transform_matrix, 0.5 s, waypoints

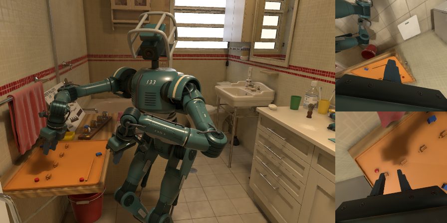R 537 -152 120, 16 -32 -93, -90 -43 0, 34. L 420 163 137, 4 -40 -91, 100 9 0, 0. Base. Camera 905 828 590, -73 -62 -30, -65 76 2
right matrix: 0.401 -0.903 0.157 0.537 -0.843 -0.431 -0.323 -0.152 0.359 -0.002 -0.933 0.120; gripper: 0.034
left matrix: -0.085 0.996 0.042 0.420 0.910 0.095 -0.403 0.163 -0.405 0.004 -0.914 0.137; gripper: 0.000
base: 0.000 0.000 0.000

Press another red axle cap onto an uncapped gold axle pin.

right matrix: 0.400 -0.745 0.534 0.592 -0.448 -0.667 -0.595 -0.125 0.800 -0.002 -0.601 0.071
